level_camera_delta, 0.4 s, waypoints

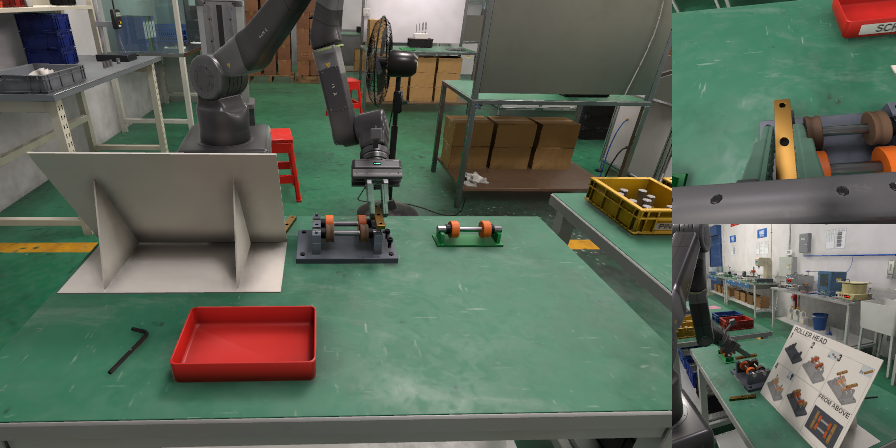R 101 410 853, 3 62 -79, -100 0 -4, 17. Base. Camera 504, 1 46 89, 100 -2 0

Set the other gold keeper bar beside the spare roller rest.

R570520500500500499483 B500500500
